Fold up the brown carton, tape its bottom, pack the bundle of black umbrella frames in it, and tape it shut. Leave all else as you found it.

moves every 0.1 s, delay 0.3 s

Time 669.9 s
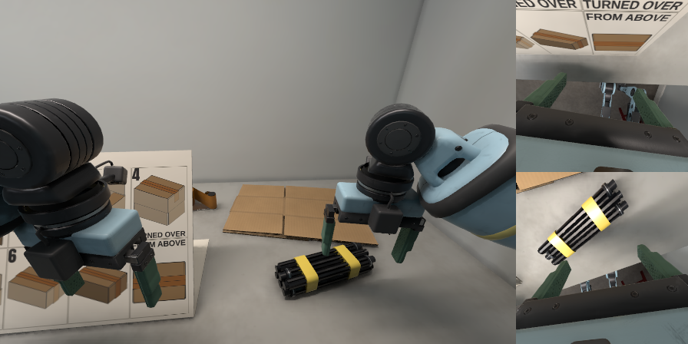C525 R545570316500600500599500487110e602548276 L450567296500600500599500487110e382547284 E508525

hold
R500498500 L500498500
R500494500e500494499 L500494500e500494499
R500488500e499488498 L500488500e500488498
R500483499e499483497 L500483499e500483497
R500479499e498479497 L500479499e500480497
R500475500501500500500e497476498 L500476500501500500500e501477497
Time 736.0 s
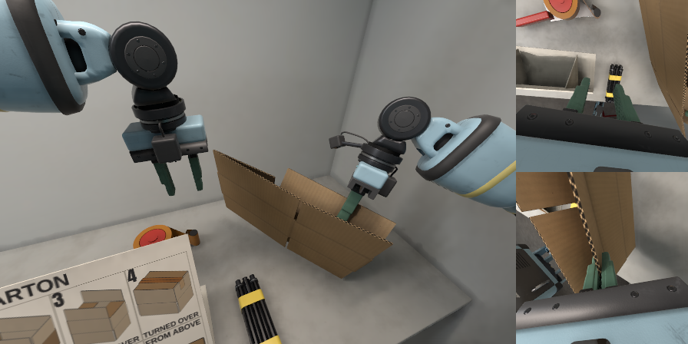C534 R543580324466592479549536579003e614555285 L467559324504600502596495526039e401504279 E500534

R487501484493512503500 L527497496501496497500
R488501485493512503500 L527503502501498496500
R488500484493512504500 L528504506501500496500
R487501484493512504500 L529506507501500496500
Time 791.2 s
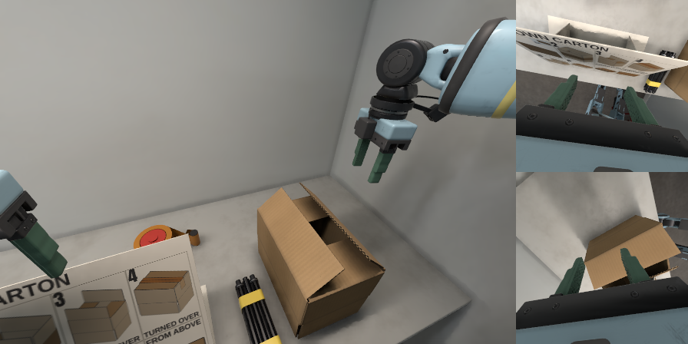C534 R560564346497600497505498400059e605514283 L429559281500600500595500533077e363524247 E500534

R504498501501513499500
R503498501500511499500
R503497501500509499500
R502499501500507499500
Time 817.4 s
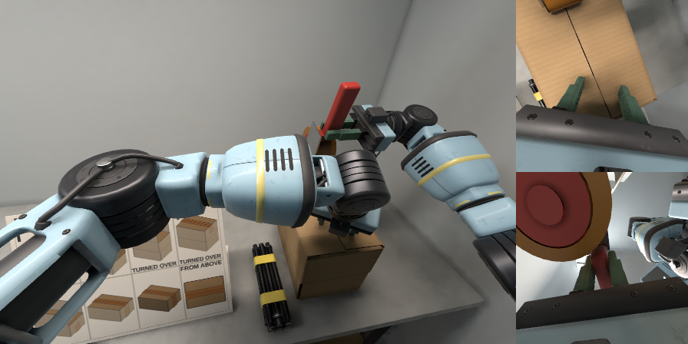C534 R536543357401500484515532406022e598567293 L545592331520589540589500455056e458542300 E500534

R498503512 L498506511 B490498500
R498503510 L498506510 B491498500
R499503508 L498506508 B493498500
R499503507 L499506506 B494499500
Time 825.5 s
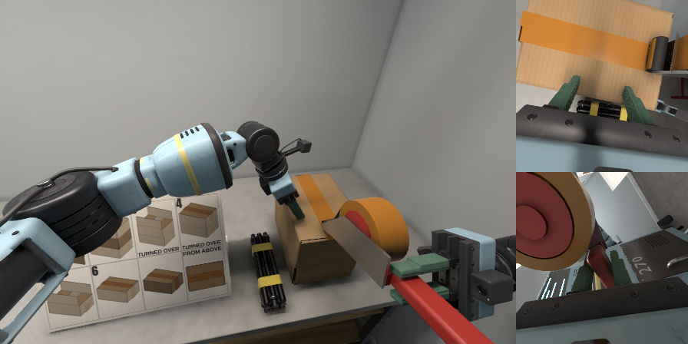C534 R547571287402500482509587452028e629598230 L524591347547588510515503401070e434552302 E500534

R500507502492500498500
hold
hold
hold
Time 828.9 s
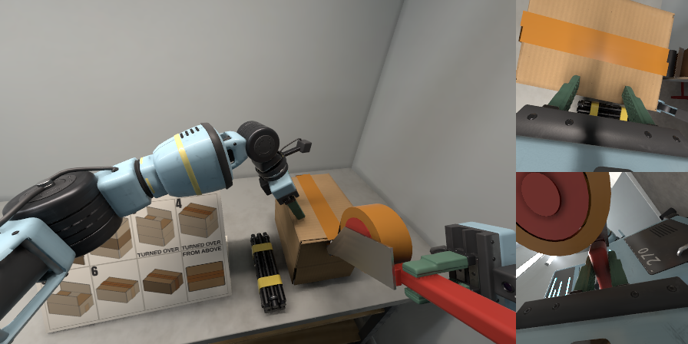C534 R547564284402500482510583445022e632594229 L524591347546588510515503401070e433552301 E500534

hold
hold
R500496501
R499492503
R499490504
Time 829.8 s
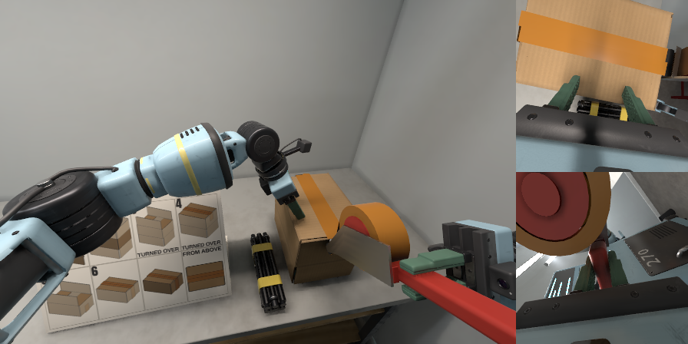C534 R547563285402500482510583445022e632593231 L524591347546588510515503401070e433552301 E500534

R500509500
R500509500502500500500
R500509500
R500506500
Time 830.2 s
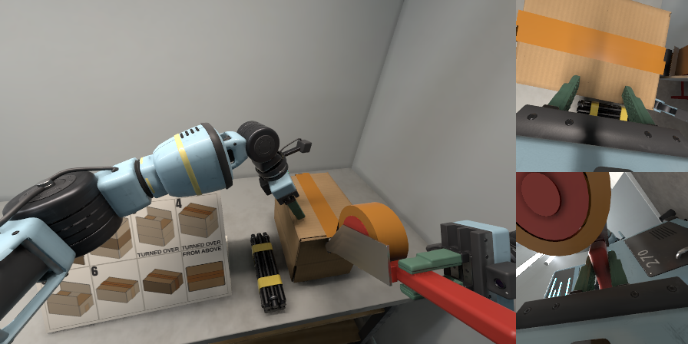C534 R547565285402500482510583446022e632595230 L524591347546588510515503401070e433552301 E500534

hold
hold
hold
L500503500
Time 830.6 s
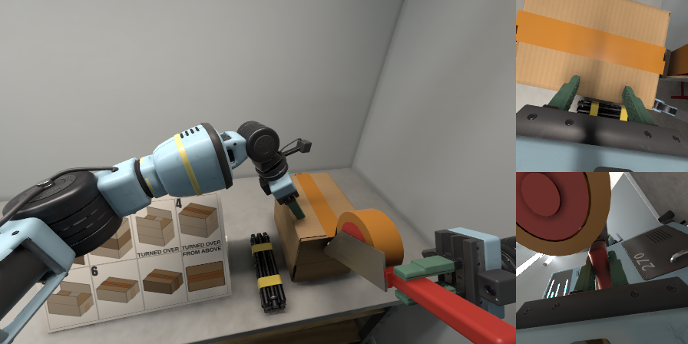C534 R547569285402500482510584446022e631596229 L524591347546588510515503401070e433552301 E500534

L500506500
L500506500
R500499500
R500495503
R501490505500500501500
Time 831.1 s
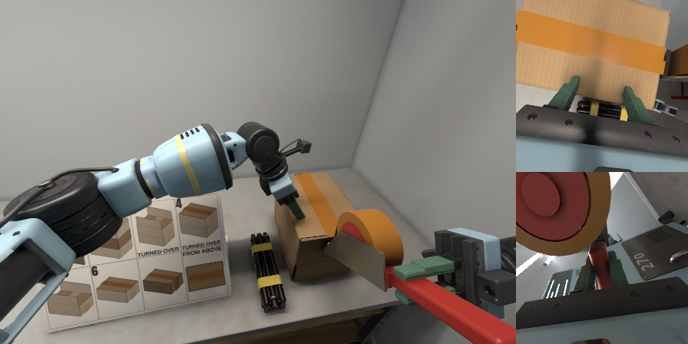C534 R547569285402500482510584446022e631596229 L525591347547588510515503401070e433552302 E500534

R501488504
R500489502
R500489501
R500491501
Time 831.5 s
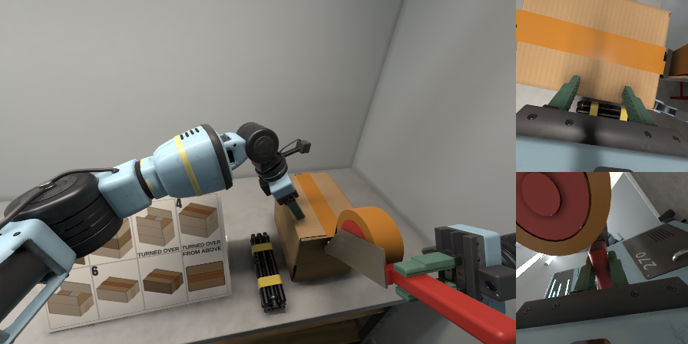C534 R547567286402500482510583445022e631595231 L525591347547588509515502401070e433552302 E500534

R500497501
R500505501
R500509501
R499509501
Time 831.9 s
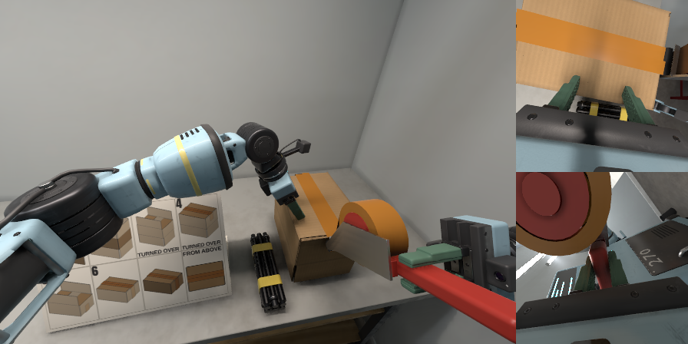C534 R547563286402500482510583444022e632594232 L525591347547588509515502401070e433552302 E500534

R500509501
R500510501
R500509502
R500508502
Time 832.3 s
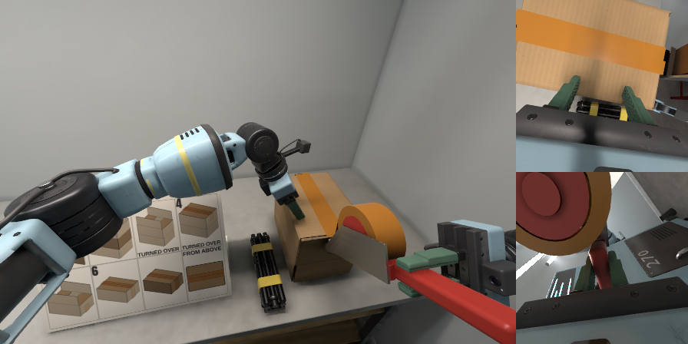C534 R547566286402500482510583445022e631595231 L525591347547588509515502401070e433552302 E500534

R500505501
R500502501
hold
hold
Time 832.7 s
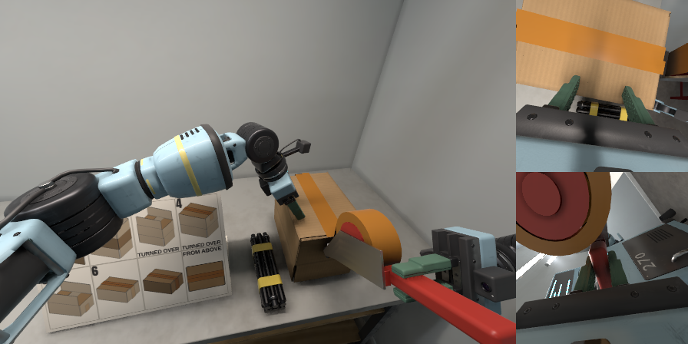C534 R547570286402500482510583445022e631596230 L525591347547588509515502401070e433552302 E500534

R500496503
R499491505
R500488505
R500487503
R500487503
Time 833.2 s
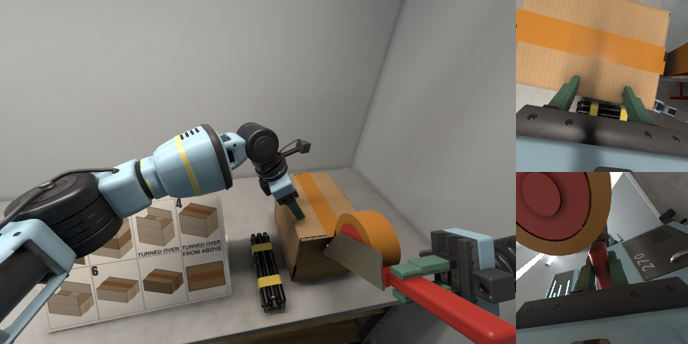C534 R547570287402500482510582444022e630596230 L525591347547588509515502401070e433552302 E500534

R500487503
R500488502
R500489502504500501500
R500496502
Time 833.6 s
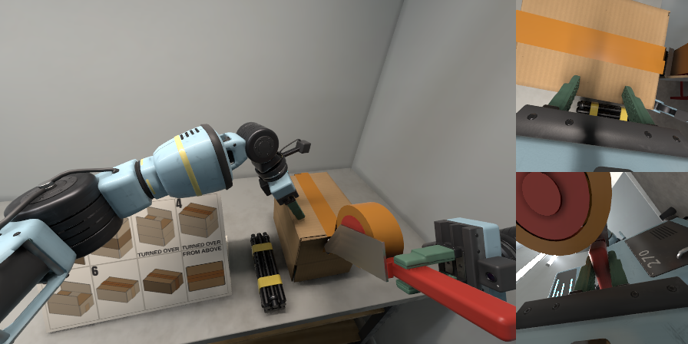C534 R547565287402500482510582444022e631594233 L524591347547588509515502401070e433552302 E500534

R499504502
R499508502
R499509502
R500509502
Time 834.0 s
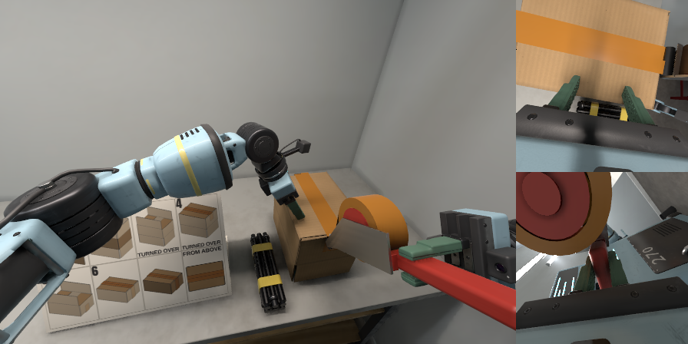C534 R547561287402500481511582444022e632593235 L524591347547588509515502401070e433552302 E500534

R500509502
R500509502
R500509503
R499510503
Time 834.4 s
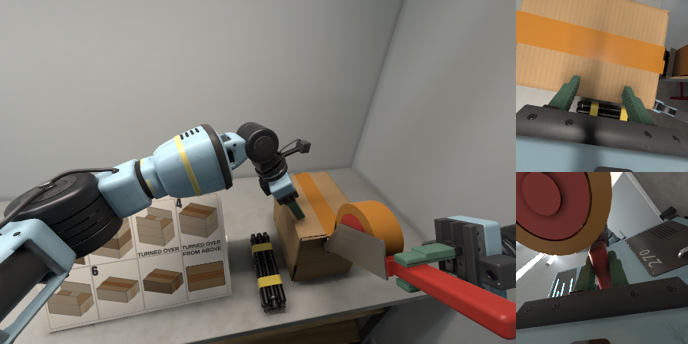C534 R547565287402500481510582444022e631595233 L524591347547588509515502401070e433552302 E500534

R499509502
R500505502
R500502502
hold
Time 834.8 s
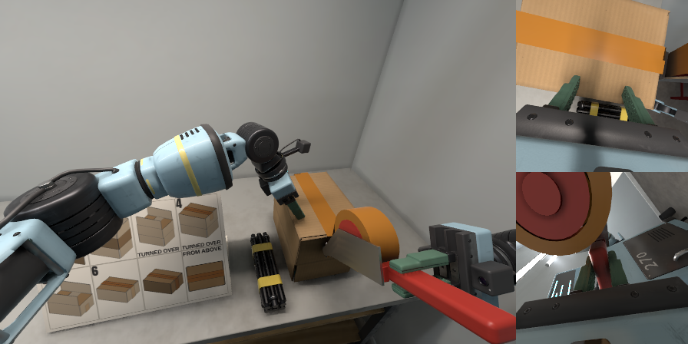C534 R547569287402500481510582444022e630596232 L524591347547588509515502401070e433552302 E500534

hold
R500503502
R501506503
R500507503
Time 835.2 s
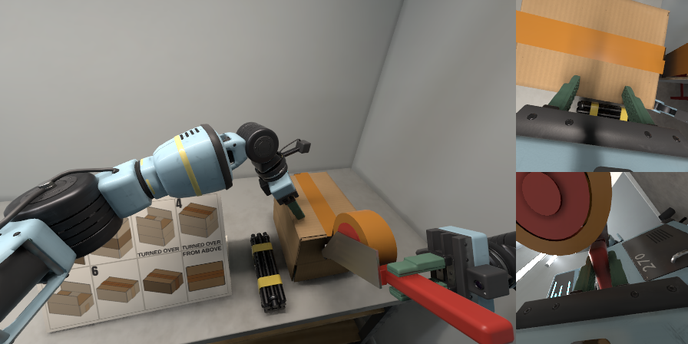C534 R547570287402500481510582444022e630597231 L524591347547588509515502401070e433552302 E500534

R500507503
R500507503
R500506504503501500500
R499497510498501499500
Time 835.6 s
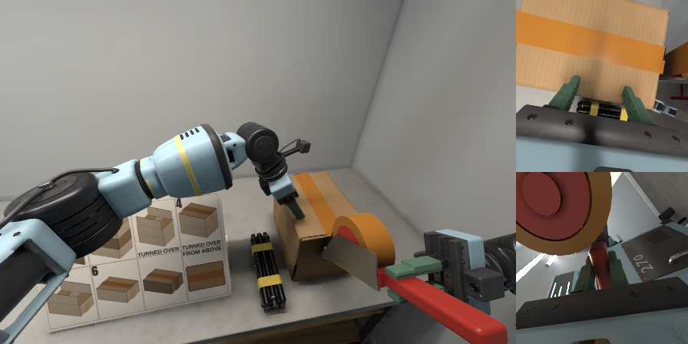C534 R547573287402500481510582444022e630597231 L524591347547588509515502401070e433552302 E500534

R497487516493501499500
R496483519490501499500
R496484520490501499500
R496485521490500498500
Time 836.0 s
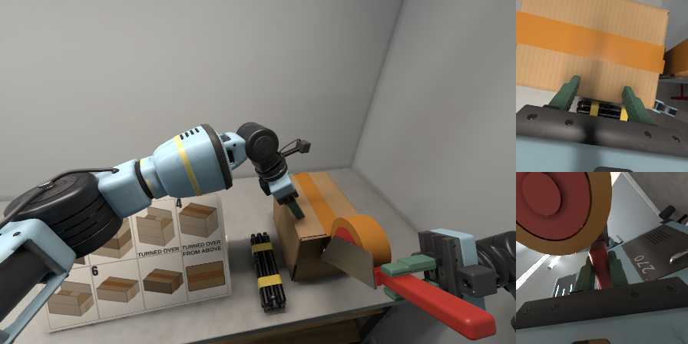C534 R547573290402500481512578439022e629597232 L524591347547588509515502401070e433552302 E500534

R496486522490501498500
R496488521491501499500
R496490521491501499500
R496491521491501499500
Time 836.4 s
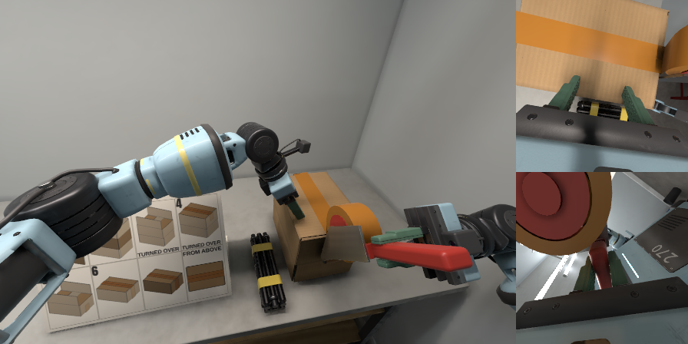C534 R545566298402501481515563424022e630593242 L524591347547588509515502401070e433552302 E500534

R496493521493502500500
R497497515497502500500
hold
hold
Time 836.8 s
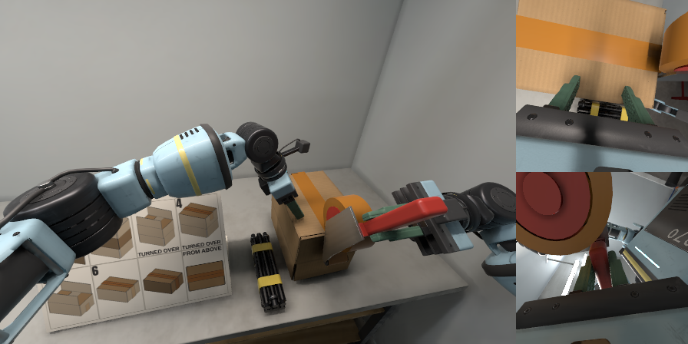C534 R544561305402500480518546413022e628590251 L524591348547588510515503401069e433552302 E500534

R499503505
R499503504
R500502500
R502501494
R503499490
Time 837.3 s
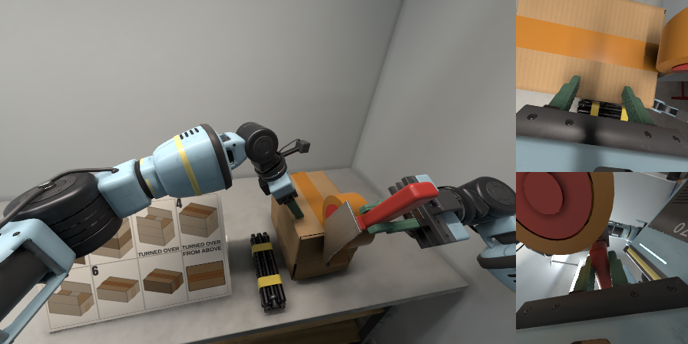C534 R543560307402500480518543411022e628589253 L524591348547588510515503401069e433552302 E500534

R503497487
R503496487
R503496489
R501498493
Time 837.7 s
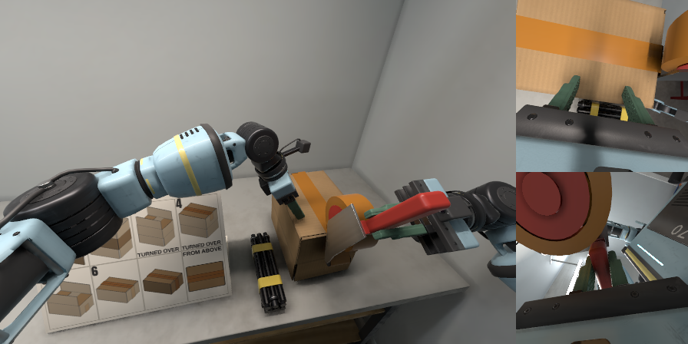C534 R544560303402500482516545412022e629589250 L524591347547588509515502401070e433552301 E500534

hold
hold
hold
R507502495504497495500 L498497498500497499492
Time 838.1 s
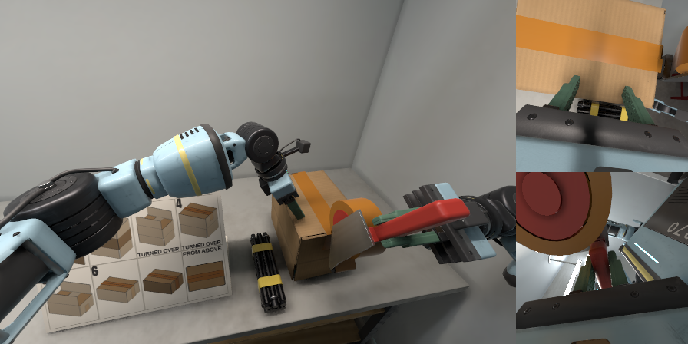C534 R545559300402500482516545412022e632587246 L524591347547588509515502401070e433552302 E500534

R513505490508494490500 L496490497499494497484e487495500
R514506488510493488500 L495487498499492495500
R514506489510493488500 L495491498499492495495
R515505490511493488500 L496492498499492495500
R515506490510493488500 L497494498498492495496
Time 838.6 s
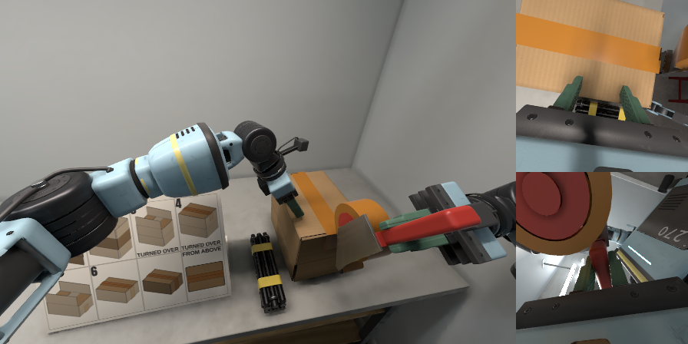C534 R548560297403509478524548416022e633584246 L523589346549587511520501402055e431551301 E500534

R514506490510493488500 L497497498498492495500
R514505490510493488500 L497499498498492495495
R515506493510493488500 L496500498498492495500
R517507496510493488500 L497500497499492495496
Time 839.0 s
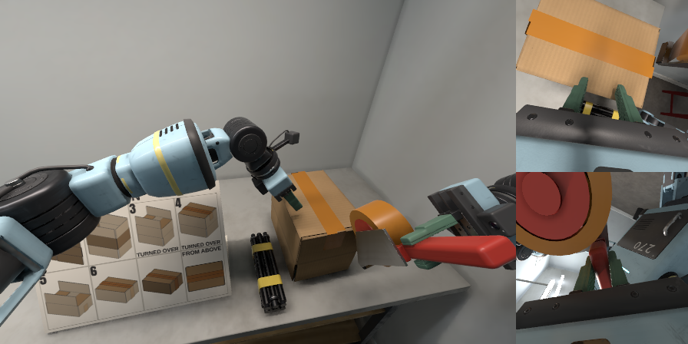C534 R554562292409530471542554427022e636578246 L522585345553583516532497405046e425550300 E500534

R518509502510492488500 L497501497499492496500
R520511507510492488500 L497502497498492496496
R521514514510493488500 L497502498498492495500
R522515518510493488500e499488509 L496501498498492495496
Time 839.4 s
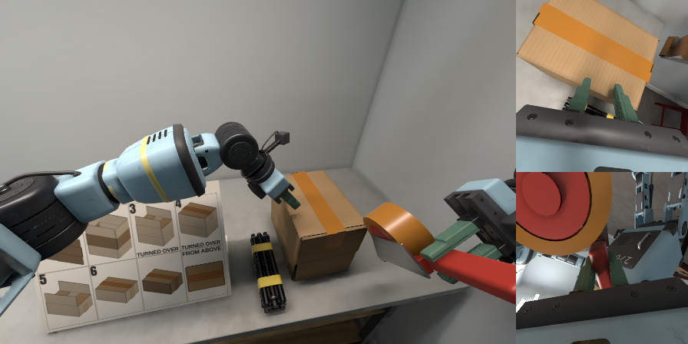C534 R560565289419549468557554438022e638573247 L521585344557580520542493409037e420552300 E500534

R523515519510493488500e502481506 L496500497498492495500
R525515520511493488500e503481505 L496500497499492495496
R525517521511493488500e501485505 L497502497499492495500
R524518523510494488500e500486506 L497501498498492495495
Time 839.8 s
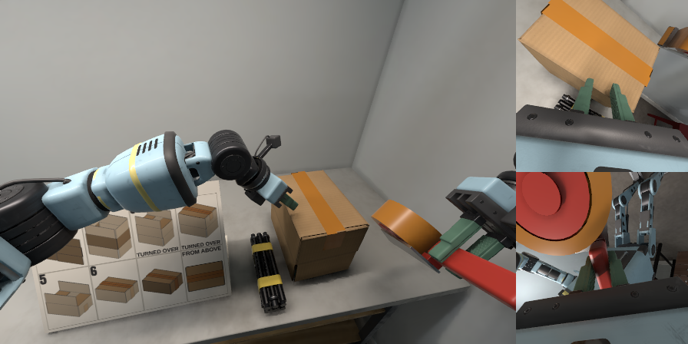C534 R569571294433567467573550453022e636570252 L519585343560576525552487416029e416554298 E500534

R521520526510494489500e499487508 L497500498498493495500
R519524528509494489500e497492510 L497503498498493496496
R517525532509494489500 L497500498499492495500
R516527535509495490500e492497515 L497500497499492495496
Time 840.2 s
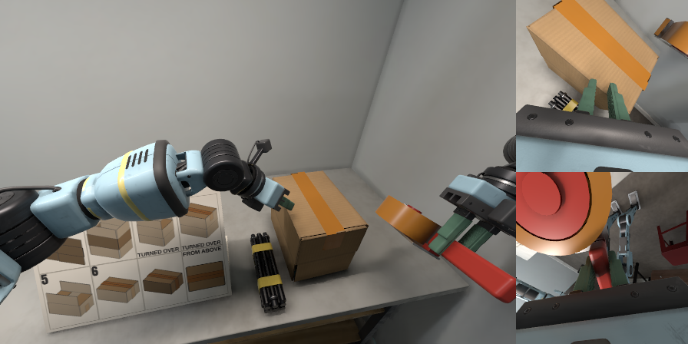C534 R581580304452584473587539470022e637564255 L517586343562572532562480424020e412557297 E500534

R515528535509495490500 L497501497498492495500
R516527536510495490500 L496500497498492495497
R515527535509494491500 L496501497499492496500
R514526535509495491500 L496501498499492496500
